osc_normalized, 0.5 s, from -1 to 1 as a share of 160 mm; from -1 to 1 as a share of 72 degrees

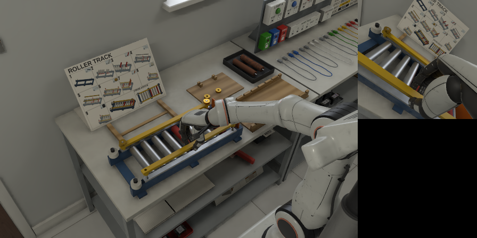R 551 8 122, 0 1 -100, 100 2 0, 13, tips 22 49 176, 33 84 177, 8 84 177, -15 61 80, -31 59 73. Base. Camera -122 564 1106, 58 -42 -70, -59 -81 0

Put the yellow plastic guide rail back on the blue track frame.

[0.001, -0.009, -0.028, 0.000, 0.000, 0.000, 1.00, 0.000, 0.000, 0.000, 0.000, 0.000, 0.000, 0.000, 0.000, 0.000, 0.000, 0.000, 0.000, 0.000, 0.000, 0.000, 0.000, 0.000, 0.000]
